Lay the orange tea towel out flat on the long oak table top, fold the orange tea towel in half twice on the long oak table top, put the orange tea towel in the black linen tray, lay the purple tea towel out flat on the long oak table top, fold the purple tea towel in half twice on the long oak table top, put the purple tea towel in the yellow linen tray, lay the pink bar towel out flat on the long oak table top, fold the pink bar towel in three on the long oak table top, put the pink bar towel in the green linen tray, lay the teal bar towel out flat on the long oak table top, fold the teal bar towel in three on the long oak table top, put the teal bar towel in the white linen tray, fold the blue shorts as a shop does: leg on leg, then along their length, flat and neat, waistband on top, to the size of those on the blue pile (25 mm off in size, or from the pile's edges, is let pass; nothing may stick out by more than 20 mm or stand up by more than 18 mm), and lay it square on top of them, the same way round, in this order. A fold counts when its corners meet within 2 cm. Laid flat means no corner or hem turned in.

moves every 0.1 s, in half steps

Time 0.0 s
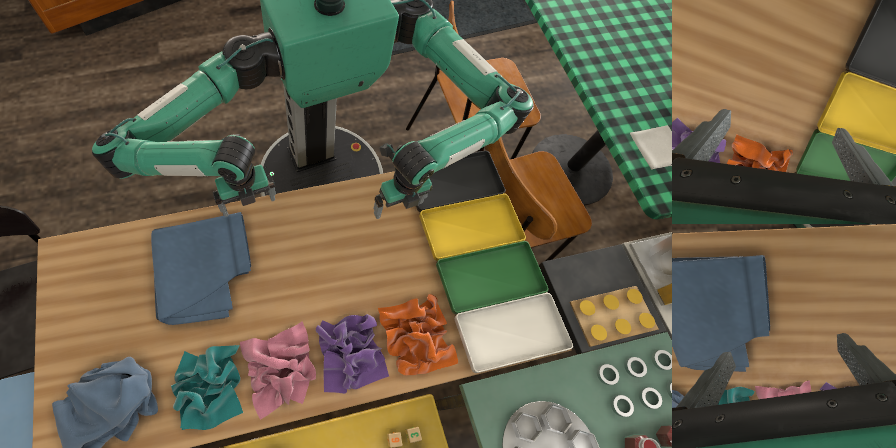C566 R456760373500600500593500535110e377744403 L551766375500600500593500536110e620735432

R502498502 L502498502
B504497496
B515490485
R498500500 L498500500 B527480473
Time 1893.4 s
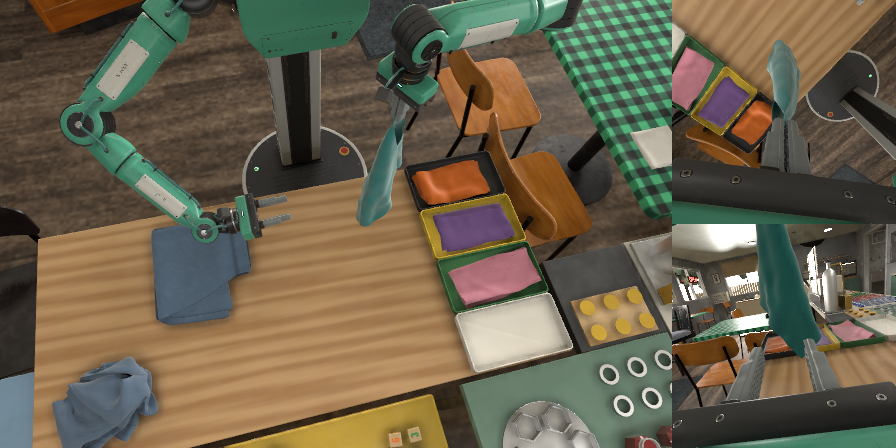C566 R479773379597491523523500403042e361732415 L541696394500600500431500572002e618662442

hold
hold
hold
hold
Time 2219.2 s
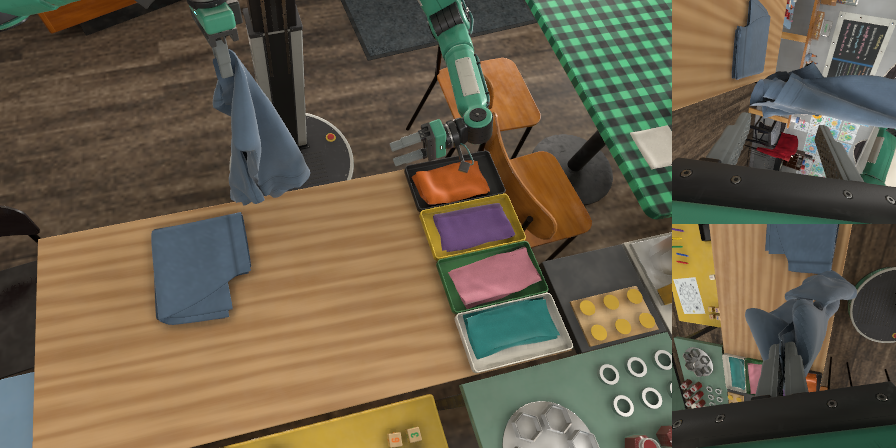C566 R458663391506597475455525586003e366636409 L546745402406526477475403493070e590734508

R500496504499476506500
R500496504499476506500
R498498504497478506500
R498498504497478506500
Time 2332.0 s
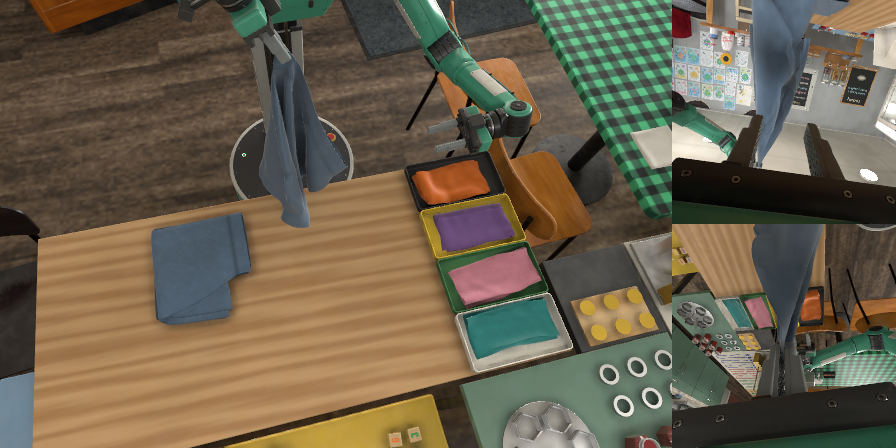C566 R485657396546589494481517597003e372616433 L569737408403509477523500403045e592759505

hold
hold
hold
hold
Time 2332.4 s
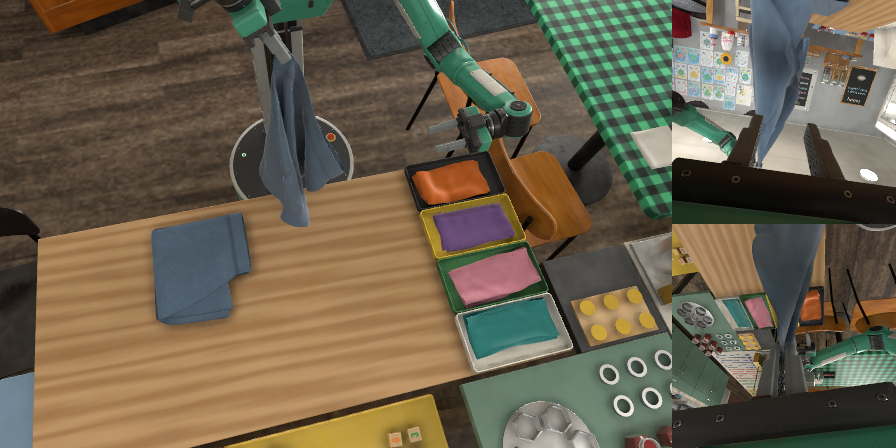C566 R485657396546589494481517597003e372616433 L569737408403509477523500403045e592759505

hold
hold
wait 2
L473502489497504506507
L450506475497510510500
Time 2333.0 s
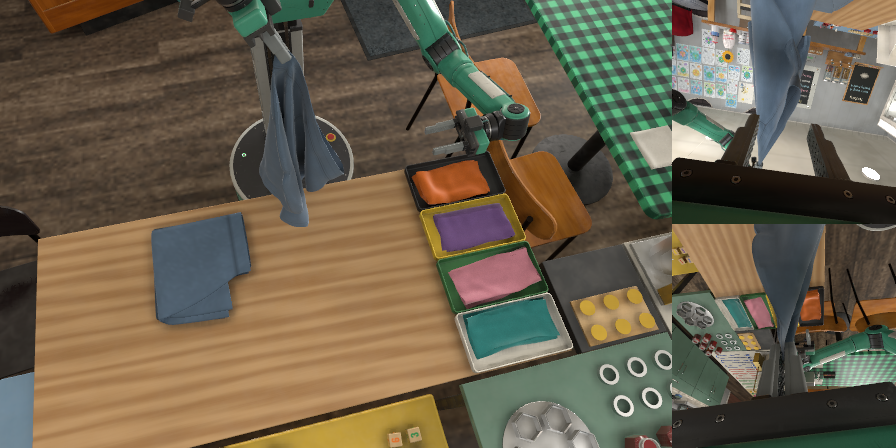C566 R485657396546589494481517597003e372616433 L566738406402506479521500402052e591760504

L439508466499512512500
L441508466499512512500
L443510468499512514500
L445508470499510514500
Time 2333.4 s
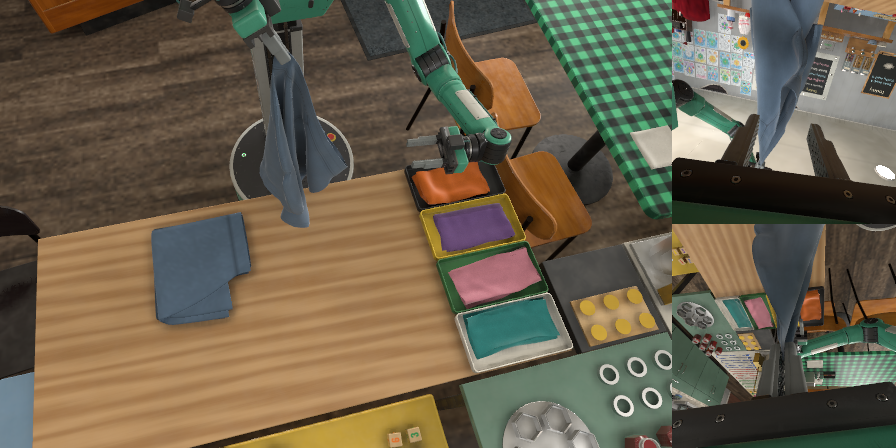C566 R485658395546589494481516597003e372616432 L554740399401496488512501401052e583762494

L443508470499510512500
L443506470499512512500
L443506468499512514500
L443506466499510514500
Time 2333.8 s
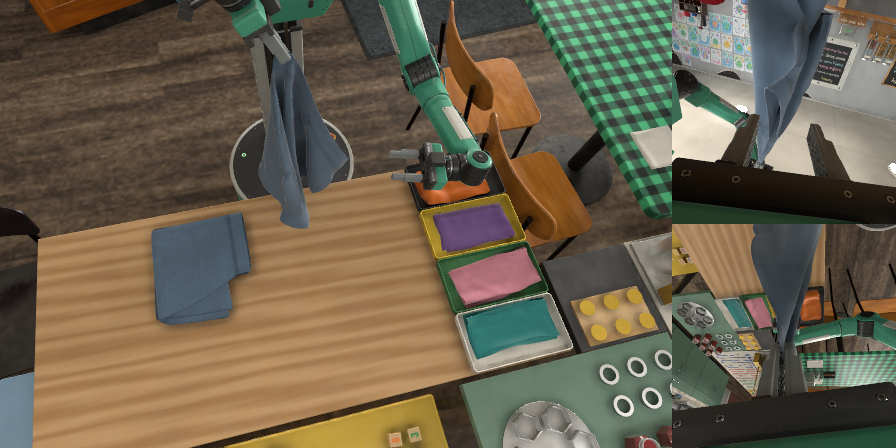C566 R485657396546589494481517597003e372616433 L542742392401486497503501400052e574762484

L441508468499510512500
L446506473497510512500
L467504485
L488498497500502502500
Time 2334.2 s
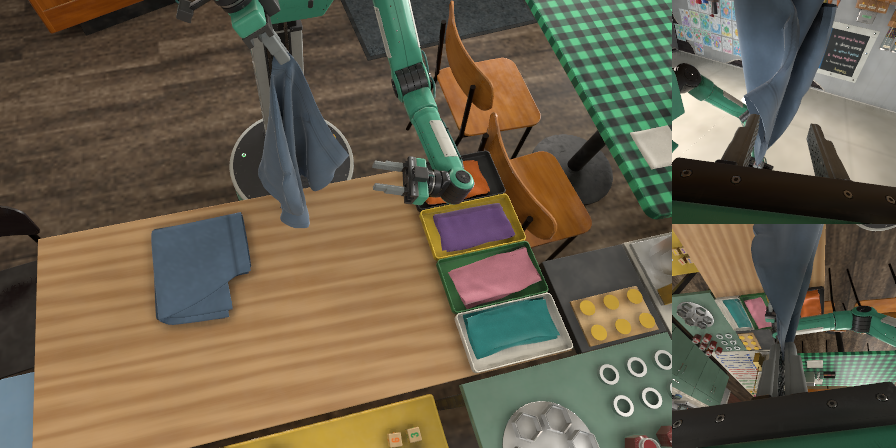C566 R484658395546589494481516597003e372616433 L533744386402479502498500400052e566761476

L500498504
hold
hold
hold
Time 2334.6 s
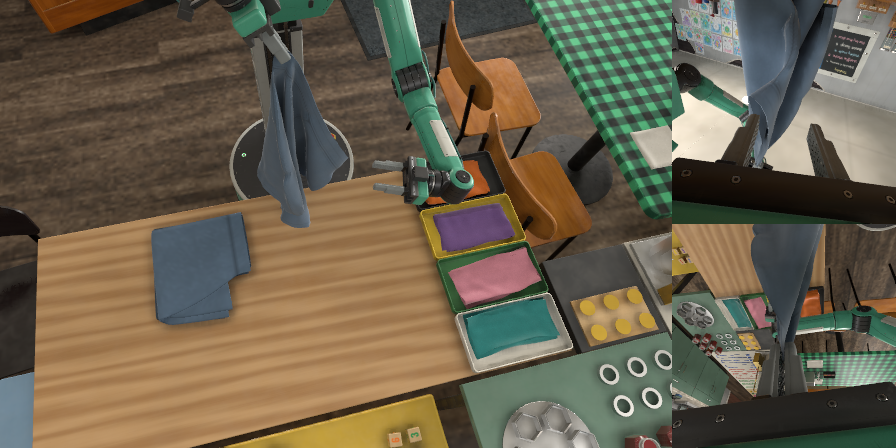C566 R484657396546589494481517597003e372616433 L533744387402479503497500400052e566761476

hold
L502500502
hold
hold
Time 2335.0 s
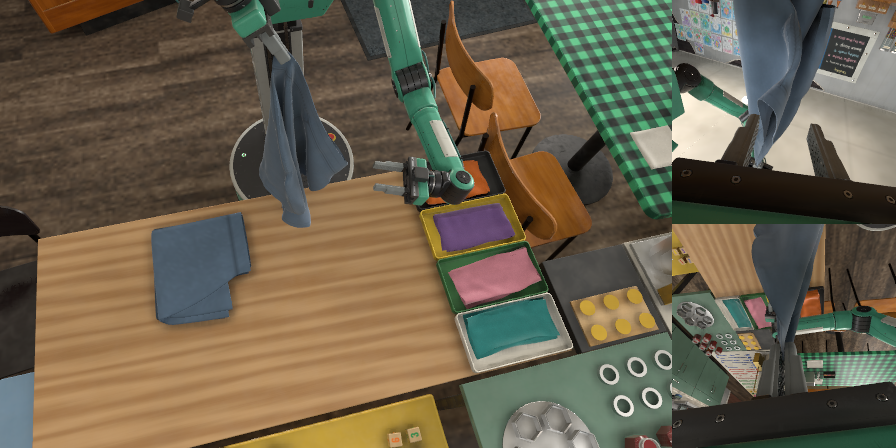C566 R484657396546589494481517597003e372616433 L533744386402479503497500400052e566761476

hold
hold
hold
hold
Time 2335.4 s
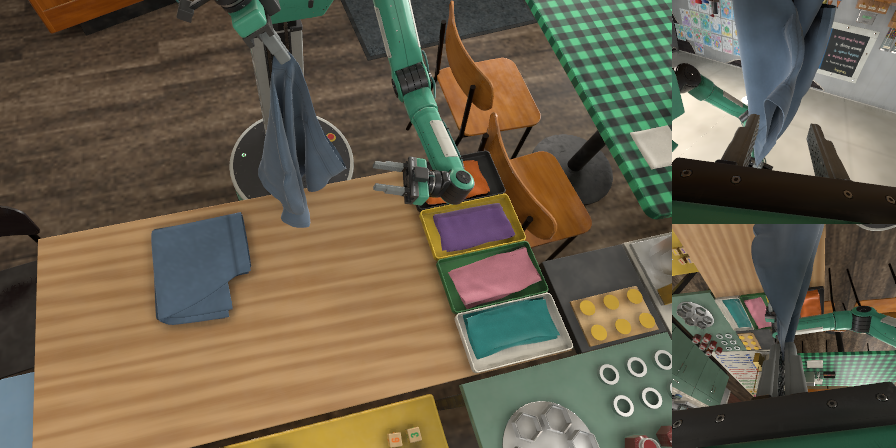C566 R484657396546589494481517597003e372616433 L533744386402479503497500400052e566761476

hold
hold
hold
hold
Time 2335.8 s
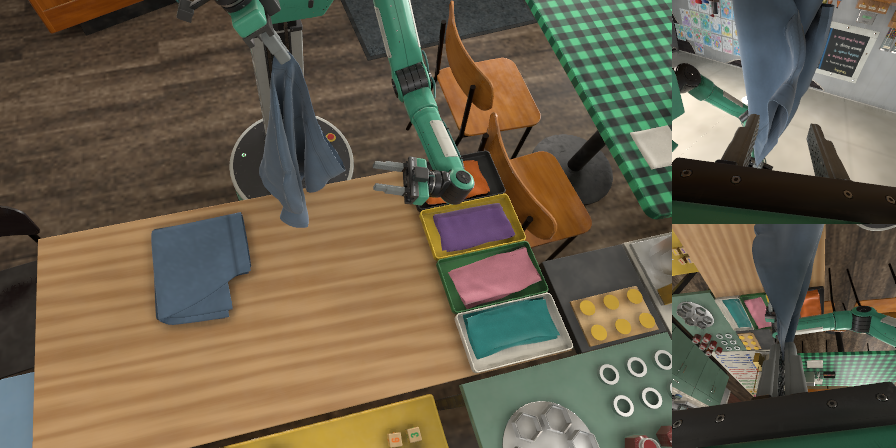C566 R484657396546589494481517597003e372616433 L533744386402479503497500400052e566761476

hold
hold
hold
hold
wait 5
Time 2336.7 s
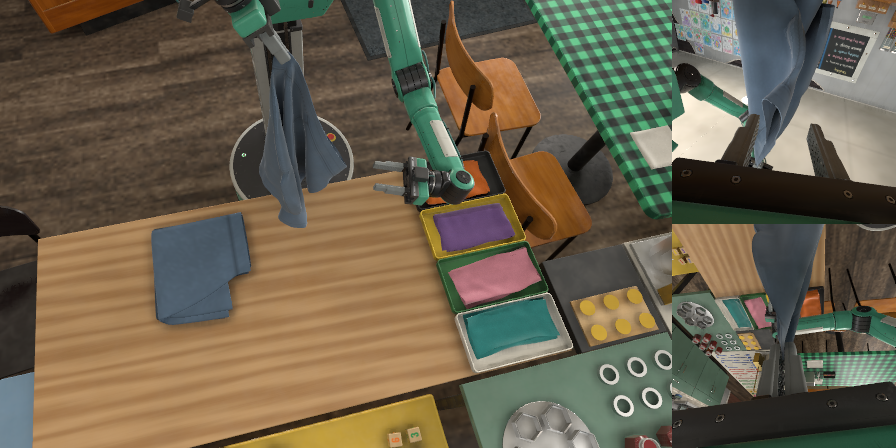C566 R484657396546589494481517597003e372616433 L533744386402479503497500400052e566761476

hold
hold
hold
hold
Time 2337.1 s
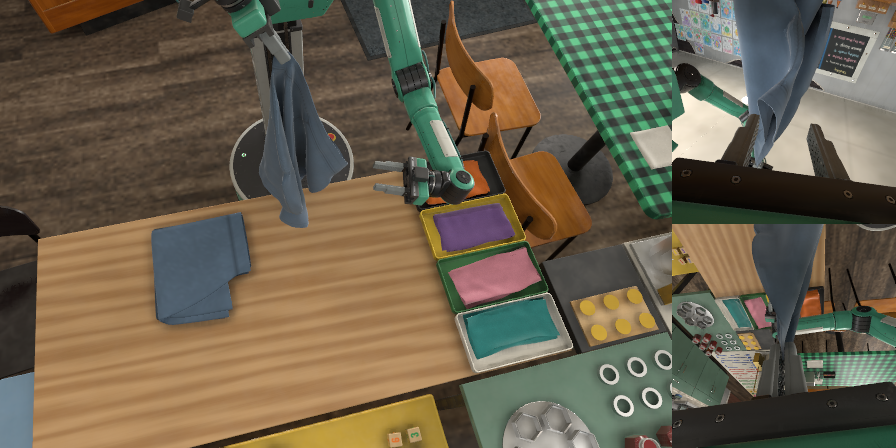C566 R484657396546589494481517597003e372616433 L533744386402479503497500400052e566761476

hold
hold
hold
hold
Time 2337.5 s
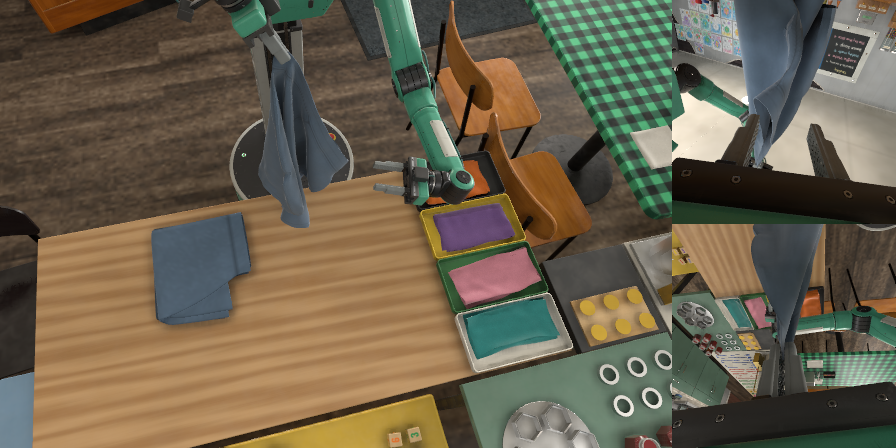C566 R484657396546589494481517597003e372616433 L533744386402479503497500400052e566761476

hold
hold
hold
hold
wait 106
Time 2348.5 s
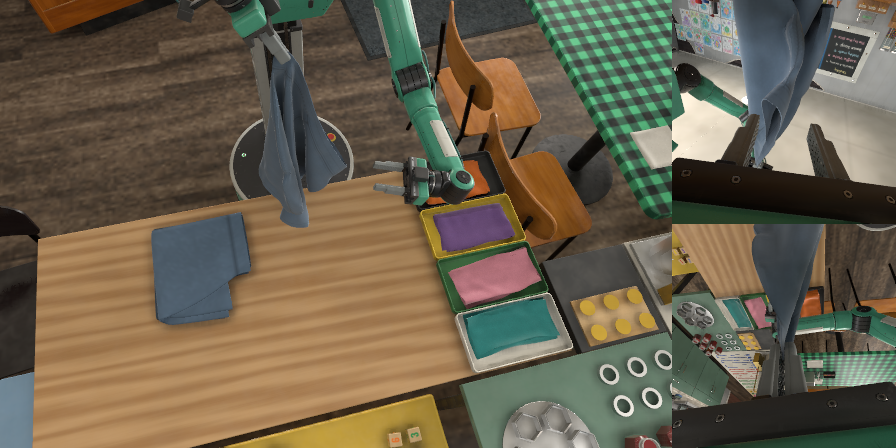C566 R484657396546589494481517597003e372616433 L533744386402479503497500400052e566761476

L499498506500498500500
L496498520500488500500
L492498535500474500500e501542570
L492498545500468500500
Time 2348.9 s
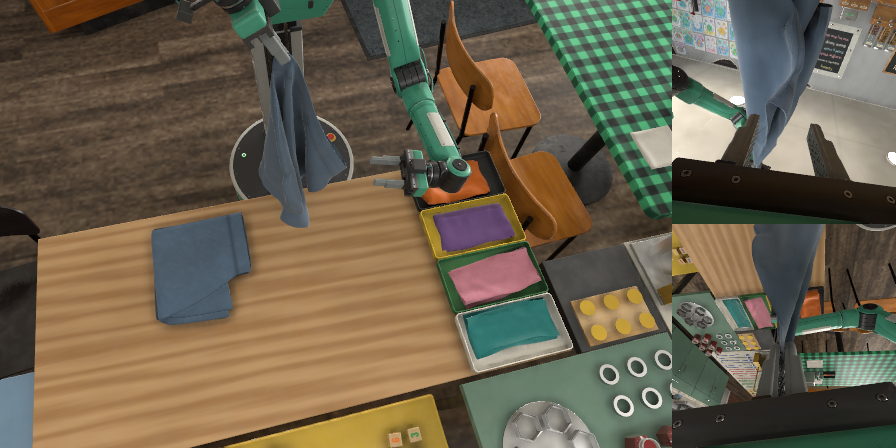C566 R484658395546589494481516597003e372616433 L532744391403480490510500400052e566766484

L493496546500468500500
L494496544500470500500
L494498542500468502500
L494498544500468502500
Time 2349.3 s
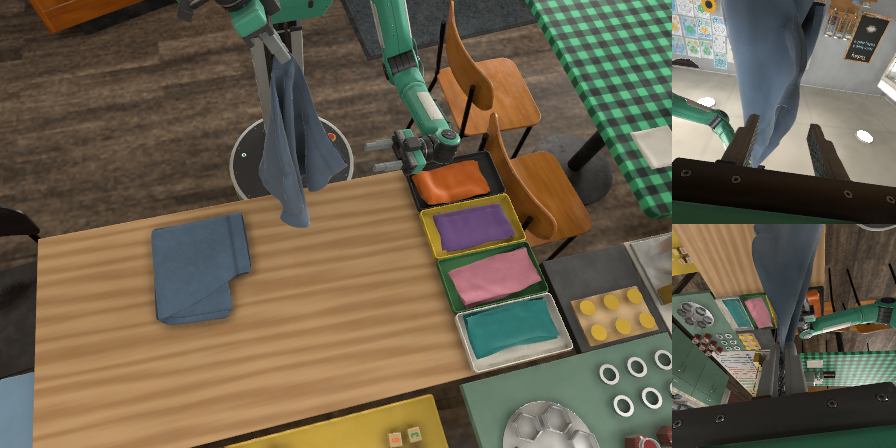C566 R484657396546589494481516597003e372616433 L531744400408480467533500406052e563775504

L494498544498472500500
L495496530498482500500
hold
hold
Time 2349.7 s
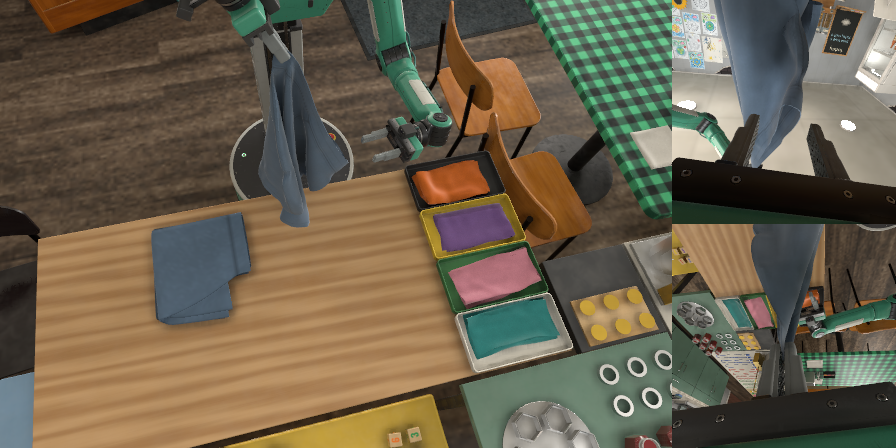C566 R484657396546589494481517597003e372616433 L530743405412480458543500410052e558778516

hold
hold
L500498504
hold
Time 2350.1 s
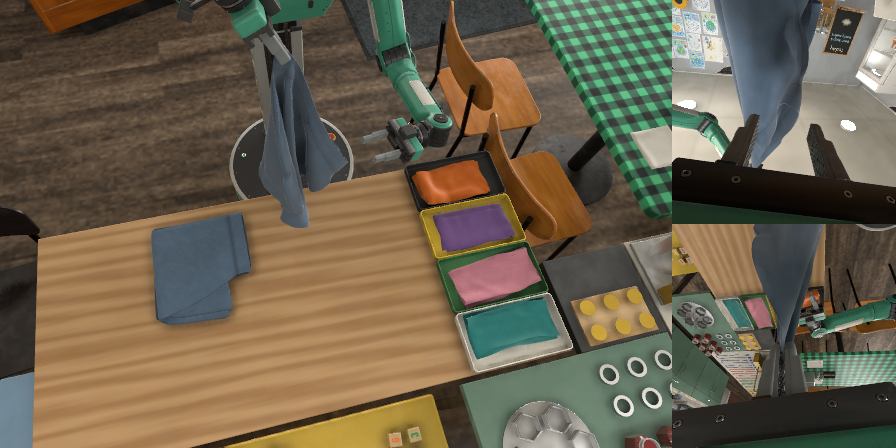C566 R484658396546589494481516597003e373616432 L530743404412479458543500410052e558778516

L499498506
hold
hold
hold
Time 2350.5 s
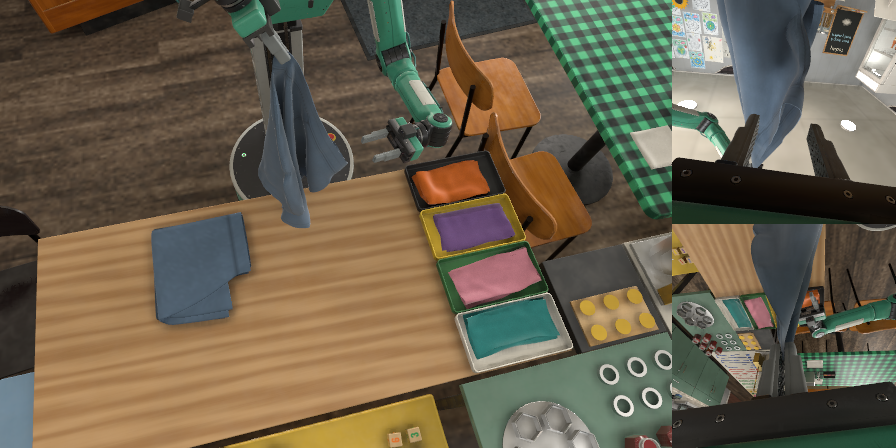C566 R484657396546589494481517597003e372616433 L530743405412479458543500410052e558778516

hold
hold
hold
hold
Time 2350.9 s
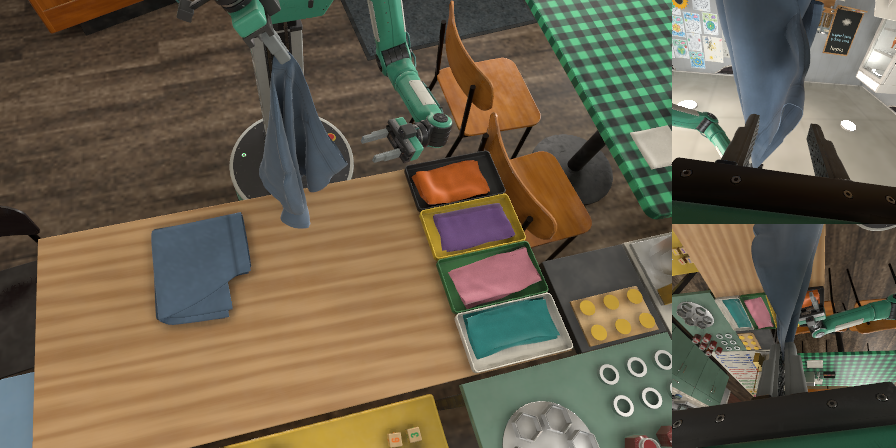C566 R484657396546589494481517597003e372616433 L530743405412479458543500410052e558778516

hold
hold
hold
hold
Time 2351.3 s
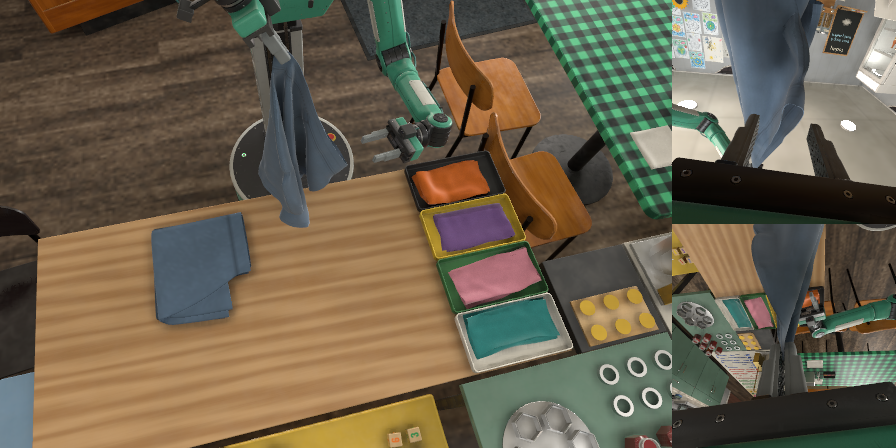C566 R484657396546589494481517597003e372616433 L530743405412479458543500410052e558778516

hold
hold
hold
L490494495500502500500
L483492488500504502500
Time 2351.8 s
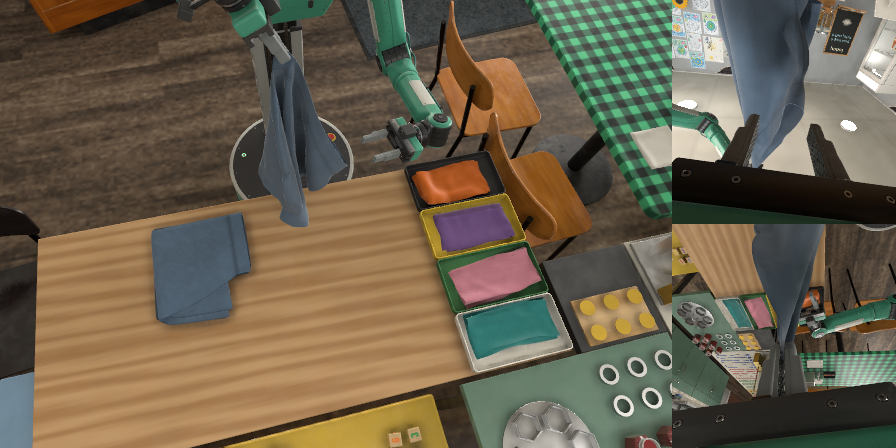C566 R484657396546589494481517597003e372616433 L529743404411479458543500410052e558778515

L479490484
L477490484500504502500
L479488484
L481490484498504502500
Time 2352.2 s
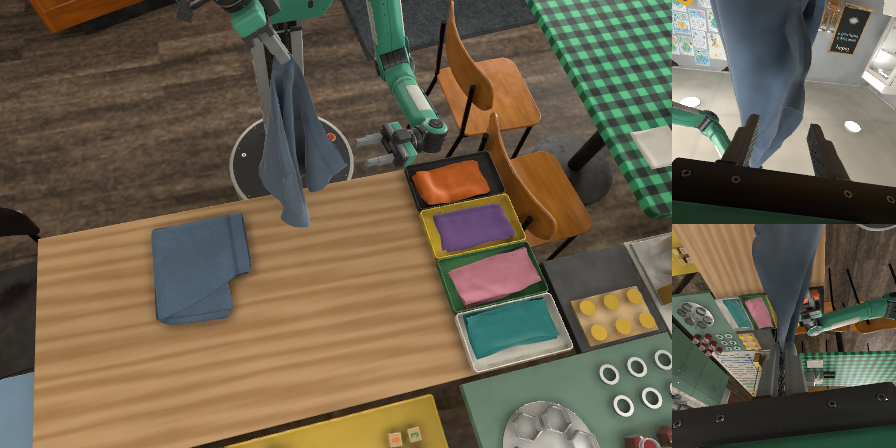C566 R484658395546589494481516597003e372616432 L525741400411478461540500408052e557778510

L481490486498504502500
L479490486500504502500
L479490486
L479488486500502502500
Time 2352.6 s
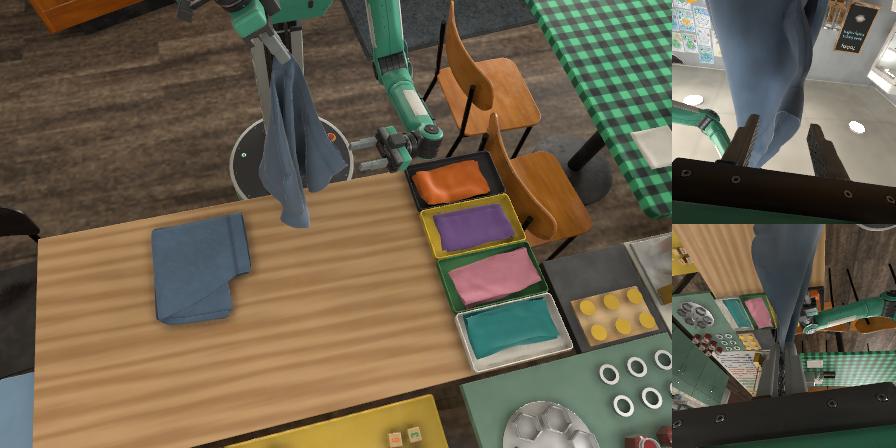C566 R484658396546589494481517597003e372616433 L521739397410477463538500407052e555777505

L477490488
L477492490498502500500
L477492492
L475492493500500500500
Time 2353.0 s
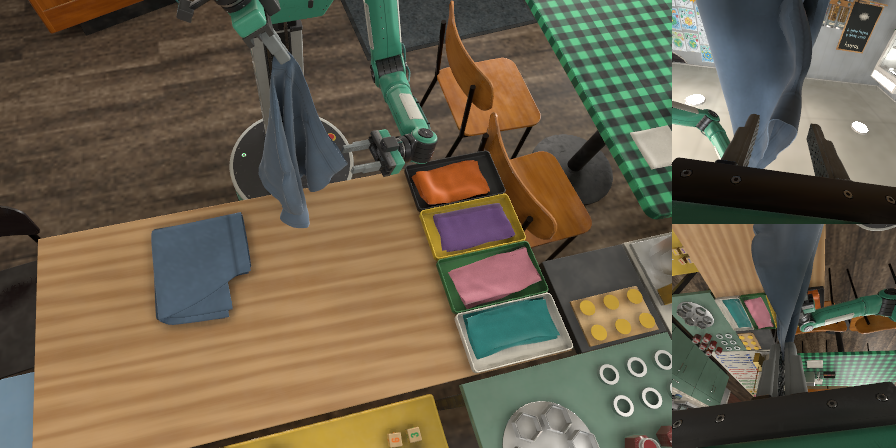C566 R484657396546589494481517597003e372616433 L516738394410476465536500407052e553777502

L475492493
L475490491
L475490491
L475492493
